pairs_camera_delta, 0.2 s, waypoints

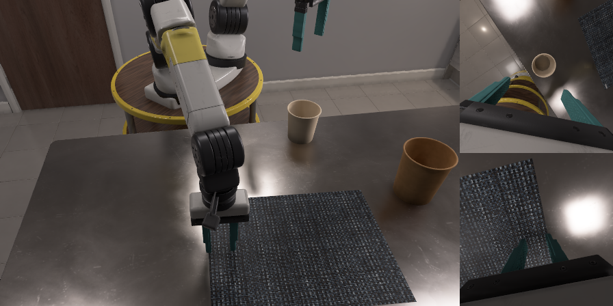R -20 196 779, 0 76 65, -100 6 -7, 40. L 204 -298 938, 0 76 65, -60 52 -61, 110. Camera 1577, -1 -76 -65

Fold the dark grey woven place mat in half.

R: position x=-1 y=+4 z=+3 rotation rx=+0.1 ry=+0.4 rz=+0.3 | L: position x=+0 y=+0 z=+0 rotation rx=-0.1 ry=+0.0 rz=+0.0
